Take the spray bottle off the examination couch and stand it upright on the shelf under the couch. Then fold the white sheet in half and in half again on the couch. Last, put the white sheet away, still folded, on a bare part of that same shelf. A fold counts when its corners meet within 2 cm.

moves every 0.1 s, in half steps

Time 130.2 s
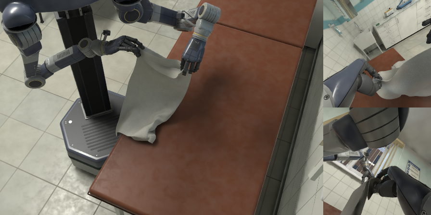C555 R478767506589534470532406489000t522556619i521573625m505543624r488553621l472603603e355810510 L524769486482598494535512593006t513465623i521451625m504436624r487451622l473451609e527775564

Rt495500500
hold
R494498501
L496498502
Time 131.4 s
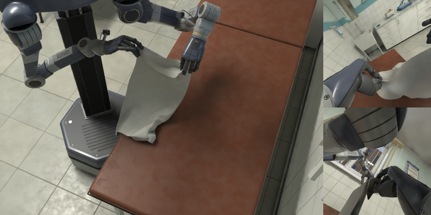C555 R477764504589532468530405489000t522556619i521573625m505543624r488553621l472603603e355810510 L523766484481598491535515592006t513465623i521451625m504436624r487451622l473451609e527775563

R486452459497508493500 L486442459488498504500
R485444451497508491500 L486434452487498505500
R485440447497510491500 L484428448486498507500e528462466
R484440446496510492500 L484426448484498506500e526460465
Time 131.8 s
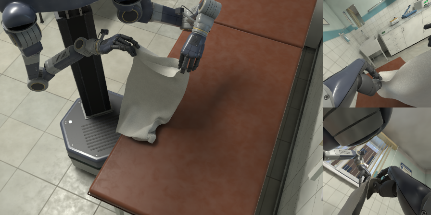C555 R474752493588526461524403490000t522556619i521573625m505543624r488553621l472603603e359811506 L520751472477596481533526591006t513465623i521451625m504436624r487451622l473451609e533768556

R483438447496510492500 L484424448484498506500t503487496i499511496e524462461
R483438447495510489500 L485426447484498506500e521464459
R482438444495512489500 L484428446485498504500t503489497i498510496
R482438444496512492500 L481428446485498504500
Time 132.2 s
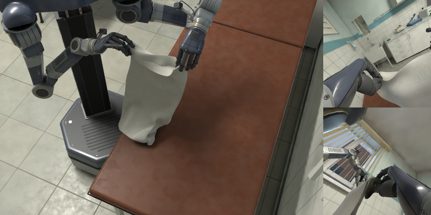C555 R471738480587519454517402492000t522556619i521573625m505543624r488553621l472603603e368812497 L517735460474592470530537588006t514464623i522451625m504436624r487452622l473451609e538759546

R478436444496510492500 L479430445485498504500
R474436442496510492500 L476432443487496505500
R474436442496512492500t495502499i500497499 L474434442487496505500e507460457
R473436440496512492500t495500500i500498499 L473434440488498504500e505454453
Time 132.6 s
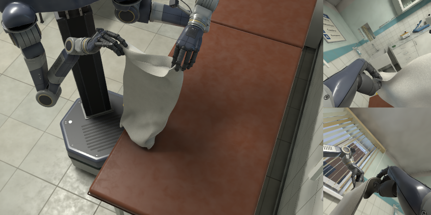C555 R466724466583513446511401494000t522556619i521573625m505543624r488553621l472603603e377809483 L512720446471587461527547584006t513464623i522451625m504436624r487452622l473451609e540750536

R473436440494512494500e538474436 L473436440488498504500t503488495i498511495e500458450
R473436440494512494500t495501499i500497499 L473436440488498504500t503489497e497462447
R473436440496512492500t496505497i499495499m500498498r500499500 L473436440488498504500e494460448
R471436439496512492500t496507496i499493499m500497498 L473434440488498504500e491460448
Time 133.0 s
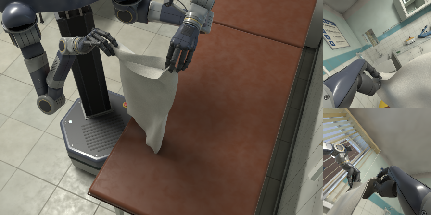C555 R460710452579507439506400496000t522556618i521573624m505543623r488553621l472603603e384802469 L506706432468583454524554580005t513463623i521450625m504435625r487452622l473451609e540740524

R473436440496512492500t496510495i499491499m500496498 L474436439488498504500t504489496
R473436440494512494500t497513492i500490498m500495497 L474436439487498505500t503490496i499512495
R472438438496512495500t498515491i500488498r500501500e498450431 L473440440488498504500t504489496i499513495m500501499
R472444438497510493500e479448431 L471444439491498503500t503490496i499512495m500500499
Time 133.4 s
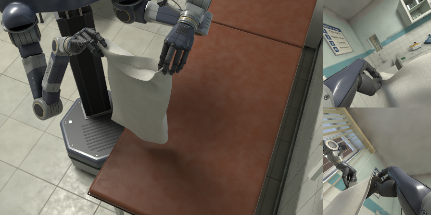C555 R455696438574502432502400499000t521559618i521572625m504540622r488553621l472603603e385792454 L501693418466578447521562576005t513464623i522451625m504436624r487452622l473451609e536731512

R470456444i500488497e459452439 L472456445493498503500t503490497
R474468453499502497500t498510493i500490497m501498499r500499499e428440435 L475468452
R478476461498502499500t496503498i500494499m500500501e397422431 L479478459
R480484465t496499501i500497500m500501501e388414444 L480482465498500499500
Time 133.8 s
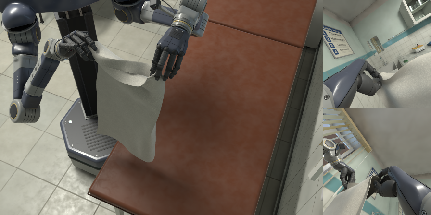C555 R450689427572500431500400500000t522558618i521573625m505542623r488552620l472603603e370777439 L496686407466576445520563575006t514464623i523451625m504435624r487452622l473451609e531724503

R482488469t495502499i499495499m500499499e404424464 L483486472
R485490476t495501499i500496499r500501501e427438480 L487488477
R488490478t495498501i500497499m500501500e440446489 L488488478
R489488481e451454494 L490490479
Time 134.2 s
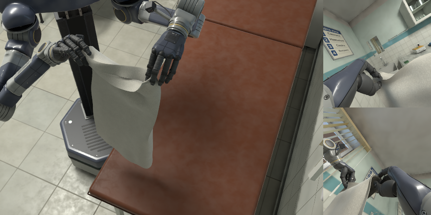C555 R447687421572500431500400500000t522558618i521573625m505542623r488553621l472603603e352762434 L493684401466576445521563575006t514464623i523451625m504435624r487452622l473451609e527720498

R492492487e472474498 L493494488
hold
R498498503
L499498504
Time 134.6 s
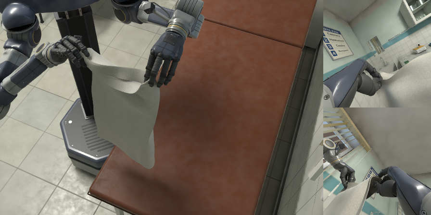C555 R447687420572500431500400500000t522558618i521573625m505542623r488553621l472603603e349759433 L493683400466576445521563575006t514464623i523451625m504435624r487452622l473451609e526720497

hold
hold
R498498503
hold
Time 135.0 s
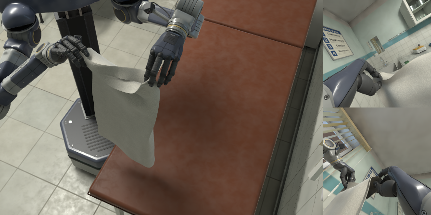C555 R447687420572500431500400500000t522558618i521573625m505542623r488553621l472603603e349759433 L493683400466576445520563575006t514464623i523451625m504435624r487452622l473451609e526720497

R499498504
hold
hold
R498498503 L499498502
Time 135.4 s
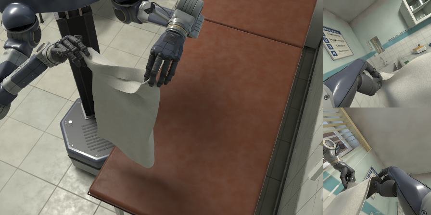C555 R447687420572500431500400500000t522558618i521573625m505542623r488553621l472603603e349759433 L493683400466576445520563575006t514464623i523451625m504435624r487452622l473451609e526720497

hold
hold
hold
hold
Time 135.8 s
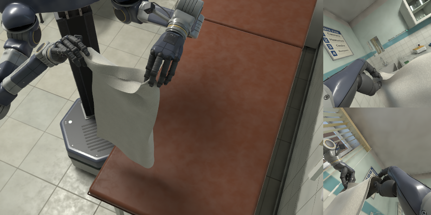C555 R447687420572500431500400500000t522558618i521573625m505542623r488553621l472603603e349759433 L493683400466576445520563575006t514464623i523451625m504435624r487452622l473451609e526720497

hold
hold
hold
hold
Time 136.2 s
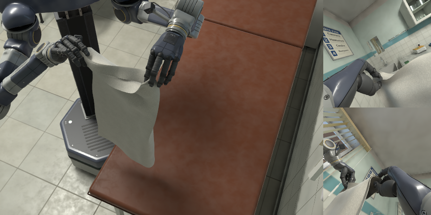C555 R447687420572500431500400500000t522558618i521573625m505542623r488553621l472603603e349759433 L493683400466576445520563575006t514464623i523451625m504435624r487452622l473451609e526720497

R495512504 L495508504
R491526506 L491516506
R489530505 L490520508
R491530506 L490520508
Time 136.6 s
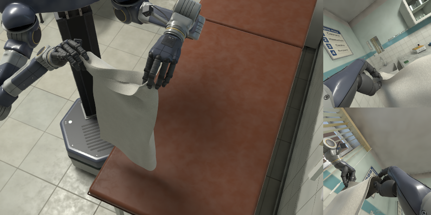C555 R445692421572500431500400500000t522558618i521573625m505542623r488553621l472603603e347764436 L491687400466576445520563575006t514464623i523451625m504435624r487452622l473451609e527722498

R491530506 L491520506e509514511
R491530506 L491520506e509512511
R491530506 L491520506e505518503
R491530506 L489520505e503522499
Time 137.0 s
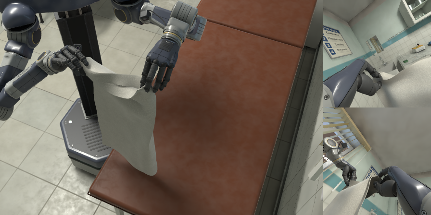C555 R444699421572500431500400500000t522558618i521573625m505542623r488553621l472603603e346772440 L489692401466576445520563575006t514464623i523451625m504435624r487452622l473451609e529725500

R492530504 L489518505e506516506
R492528504 L491518506e506514506
R494518506 L494510506
hold
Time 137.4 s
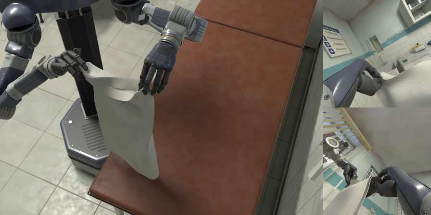C555 R442704422572500431500400500000t522558618i521573625m505542623r488553621l472603603e344779445 L488695402466576445520563575006t514464623i523451625m504435624r487452622l473451609e530728501

L498498503
hold
hold
hold
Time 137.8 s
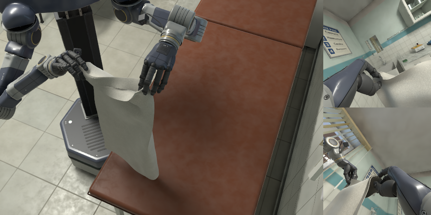C555 R442704422572500431500400500000t522558618i521573625m505542623r488553621l472603603e344779445 L488695402466576445520563575006t514464623i523451625m504435624r487452622l473451609e530728501

hold
L501498503
hold
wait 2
L498498503
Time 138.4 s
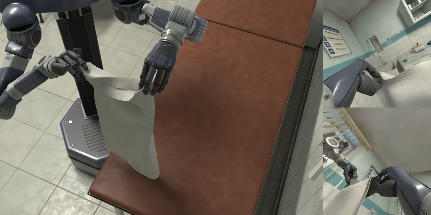C555 R443704422572500431500400500000t522558618i521573625m505542623r488553621l472603603e344779445 L488695402466576445520563575006t514464623i523451625m504435624r487452622l473451609e530728501

hold
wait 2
R479502510 L479502510
R457504517 L457504517
R448504520 L449504521
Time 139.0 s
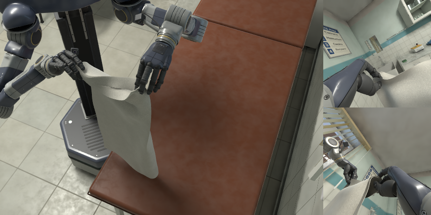C555 R438705423572500431500400500000t522558618i521573625m505542623r488553621l472603603e340780448 L484696403466576445520563575006t514464623i523451625m504435624r487452622l473451609e530729501

R449504521 L449504521t503488496m500501500
R454508522e450504539 L455508520t503485494i497513494
R460512524e447498539 L461512522t504482492i497515493m500502499
R475516526502498501500e464506536 L477516528t504479491i496517492m500503499
